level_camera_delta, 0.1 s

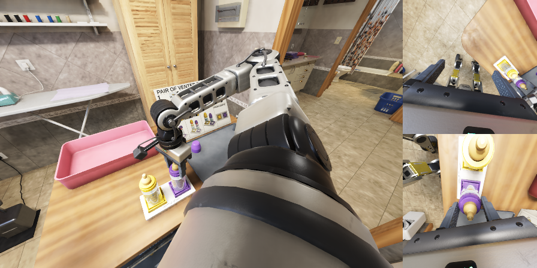R -85 373 280, 0 100 0, -79 0 62, 51. L -341 201 40, 0 100 0, 45 0 89, 110. Base. Head -63 39. Camera 505, 0 62 78, 100 0 0

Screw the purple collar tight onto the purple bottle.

R500500500500503500495 L500500500 B500500500
